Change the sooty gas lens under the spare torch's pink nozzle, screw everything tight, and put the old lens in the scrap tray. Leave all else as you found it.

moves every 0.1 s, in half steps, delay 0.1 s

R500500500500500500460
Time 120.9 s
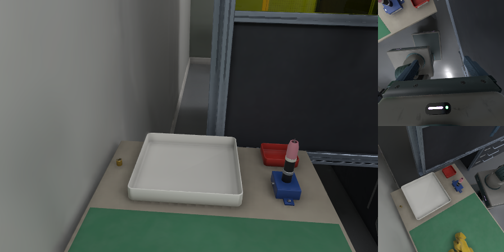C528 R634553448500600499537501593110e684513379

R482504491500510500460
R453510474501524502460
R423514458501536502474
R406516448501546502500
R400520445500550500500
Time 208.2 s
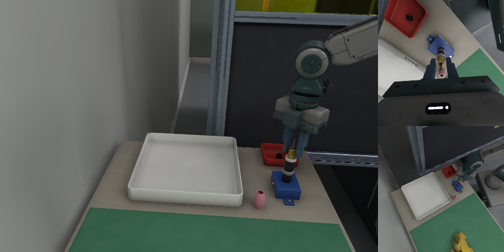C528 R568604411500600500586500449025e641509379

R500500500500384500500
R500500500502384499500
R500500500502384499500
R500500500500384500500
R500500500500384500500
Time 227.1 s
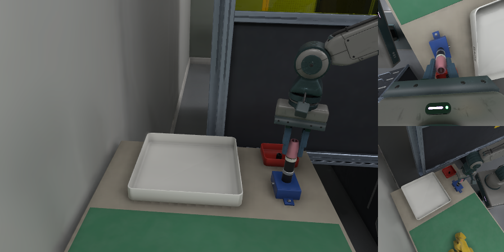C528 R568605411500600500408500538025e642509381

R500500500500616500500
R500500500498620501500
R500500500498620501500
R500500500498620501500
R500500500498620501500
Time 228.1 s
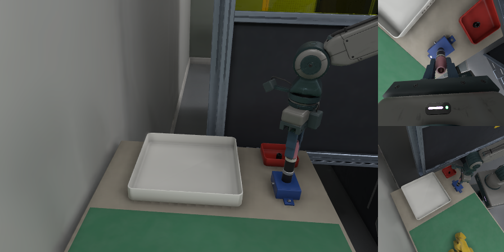C528 R568605411500600500577499564025e642509381

R500500500499622503500
R500500500498622501500
R500500500499620503500
R500500500499620503500
R500500500499620503500
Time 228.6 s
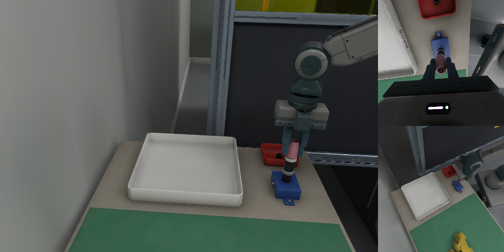C528 R568605411501600500594499466025e641509381

R500500500499620503500
R500500500499620503500
R500500500499622503500
R500500500499622503500
R500500500499614503500
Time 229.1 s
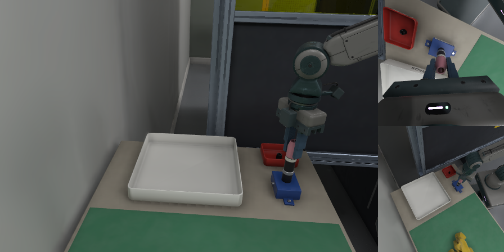C528 R568605411501600500507500400025e641509381

R500500500499574503500
hold
R500500500501506502500
hold
hold
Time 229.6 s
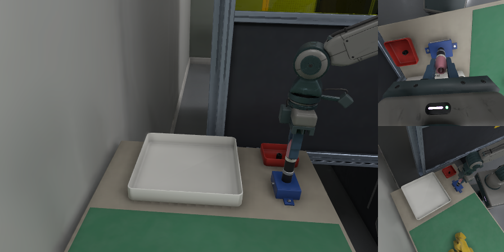C528 R568605411500600500484500401025e641509381

hold
R500500500501500502510
hold
hold
hold
R500500500500474500500
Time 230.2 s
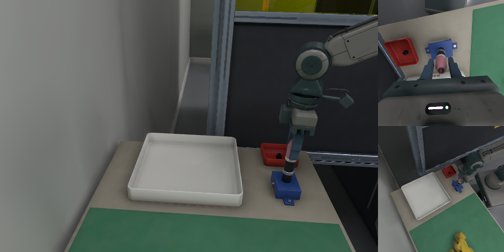C528 R568605411500600500484500401035e642509381

R500500500500430500500
R500500500500394500500
R500500500502382499500
R500500500502380499500
R500500500502380499500
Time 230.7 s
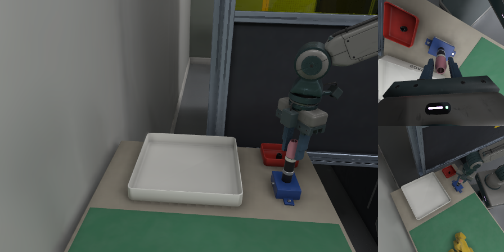C528 R568605411500600500569500428035e642509381

R500500500500380500500
R500500500500380500500
R500500500500378500500
R498500501502378499500
R501500502502380499500
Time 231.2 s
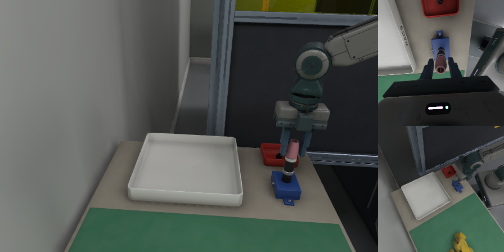C528 R568605411500600500599500513035e642509381

R500500500502380499500
R500500500500380500500
R500500500500380500500
R500500500502380499500
R500500500502378499500
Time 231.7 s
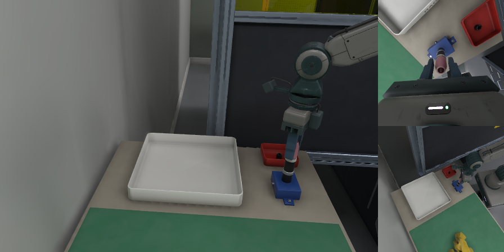C528 R568605411500600500529500596035e642509381

R500500500502378499500
R500500500502380499500
R500500500502380499500
R500498500500380500500
R501500502500380500500
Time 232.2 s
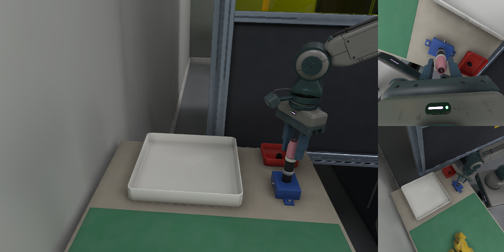C528 R568605411500600500440500580035e642509381

R501500502502380499500
R500500500502404499500
R499500498500448500500
R500500500
hold
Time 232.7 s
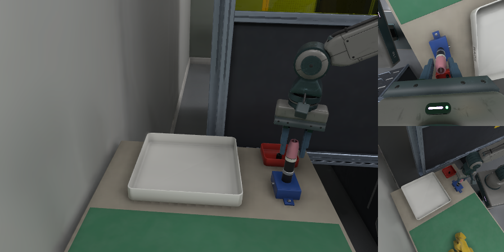C528 R568605411500600500404500528035e642509381

R500500500500500500480
hold
hold
hold
R500500500500526500500
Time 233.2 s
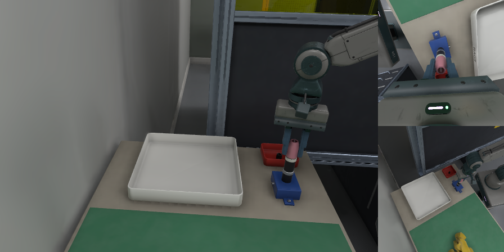C528 R568605411500600500404500528025e642509381

R500500500500570500500
R500500500500606500500
R500500500500618500500
R500500500498620501500
R500500500498620501500
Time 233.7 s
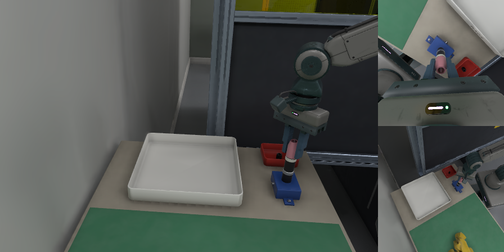C528 R568605411500600500464500593025e642509381

R500500500498622501500
R500500500498622501500
R500500500498620501500
R500500500498620501500
R500500500499620503500
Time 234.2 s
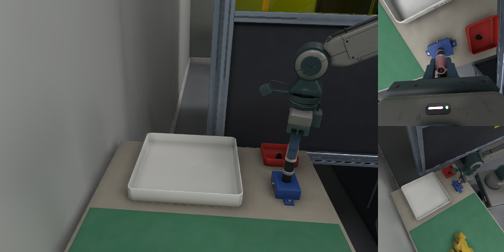C528 R568605411501600500554499584025e641509381

R500500500499622503500
R500500500499620503500
R500500500498620501500
R500500500499620503500
R500500500499622503500
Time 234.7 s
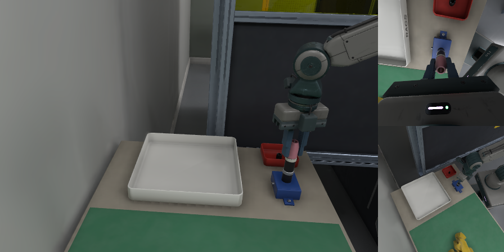C528 R568605411501600500600499497025e641509381

R500500500499622503500
R500500500499620503500
R500500500499620503500
R500500500499620503500
R500500500499622503500
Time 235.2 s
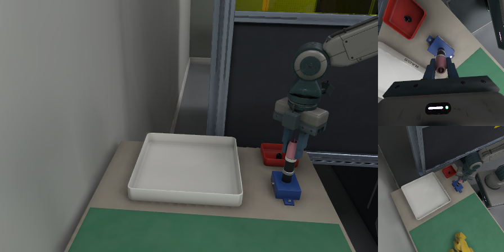C528 R568605411501600500547500412025e641509381

R500500500499622503500
R500500500499596503500
R500500500501550502500
R500500500501516502500
hold
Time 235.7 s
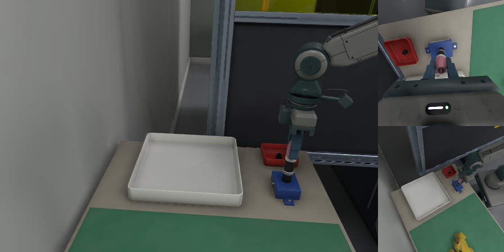C528 R568605411500600500484500401025e641509381

hold
R500500500501498502510
hold
hold
hold
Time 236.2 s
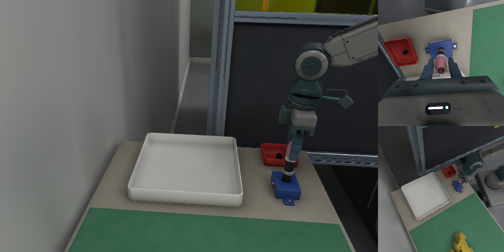C528 R568605411500600500485500401035e642509381

R500500500500494500500
R500500500500454500500
R500500500500412500500
R500500500502386499500
R500498500502382499500
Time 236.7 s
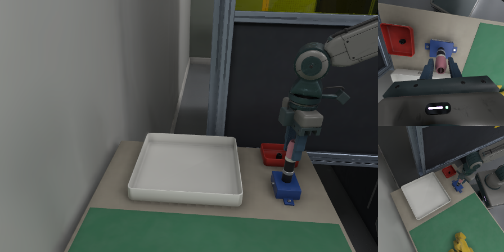C528 R568605411500600500534500406035e642509381

R500498500502380499500
R501500502500380500500
R501500502500380500500
R500500500500380500500
R500500500502380499500
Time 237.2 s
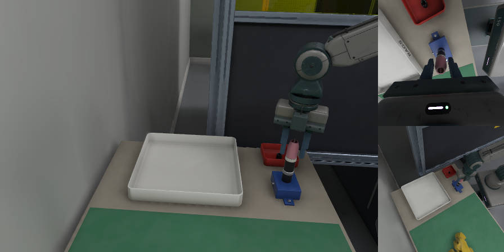C528 R568605411500600500598500481035e642509381

R500500500502380499500
R500500500502380499500
R500500500500380500500
R500500500502380499500
R500500500502380499500
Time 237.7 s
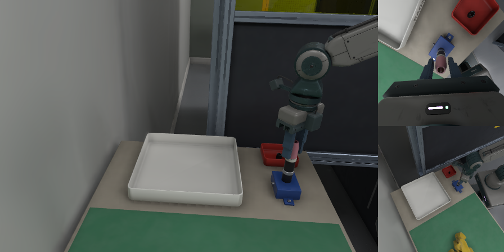C528 R568605411500600500558500581035e642509381

R500500500502380499500
R500500500500380500500
R500500500502380499500
R500500500502380499500
R500500500502380499500
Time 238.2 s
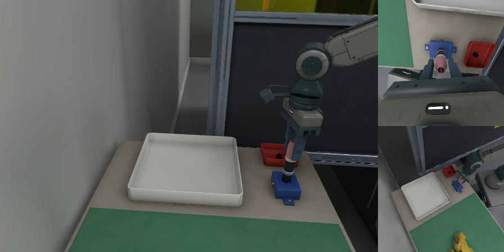C528 R568605411500600500469500595035e642509381

R500500500500380500500
R500500500500380500500
R500500500502388499500
R500500500502426499500
hold
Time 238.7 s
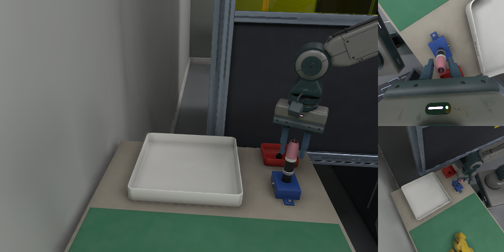C528 R568605411500600500405500533035e642509381

hold
R501500502500500500480
hold
hold
hold
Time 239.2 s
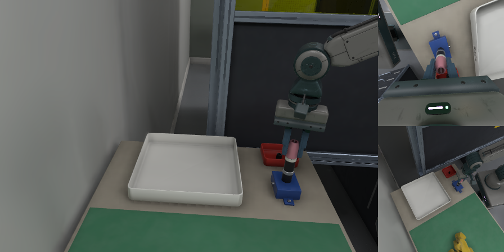C528 R568605411500600500405500530024e642509381

R500500500500508500500
R500500500500548500500
R500500500498590501500
R500500500498614501500
R500500500498620501500
R500500500498620501500
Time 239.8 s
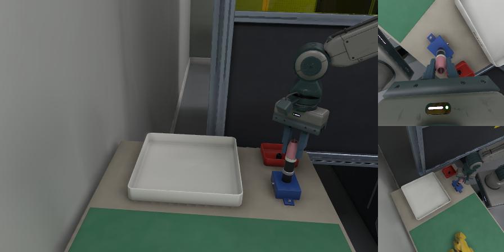C528 R568605411500600500439500579024e641509381

R500500500499620503500
R500500500499620503500
R500500500499622503500
R500500500499622503500
R500500500499622503500
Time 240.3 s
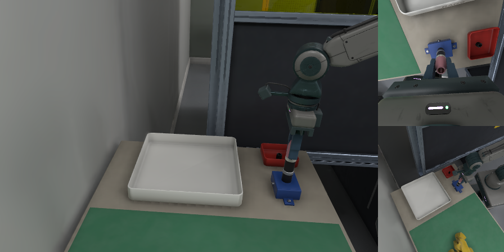C528 R568605411501600500538499593024e641509381

R500500500499620503500
R500500500499620503500
R500500500499620503500
R500500500499622503500
R500500500499622503500
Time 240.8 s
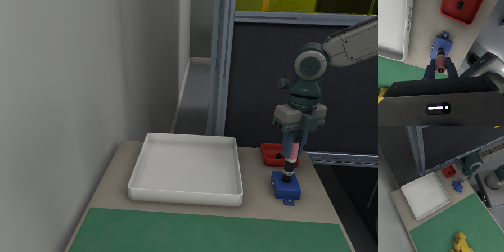C528 R568605411501600500599499514024e641509381

R500500500499620503500
R500500500499620503500
R500500500501618502500
R500500500501600502500
R500500500501578502500
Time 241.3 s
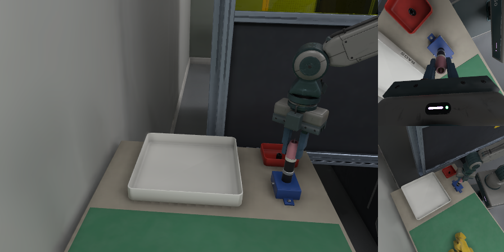C528 R568605411501600500558499418024e641509381

R500500500501554502500
R500500500501540502500
R500500500501528502500
R500500500501520502500
R500500500501512502500
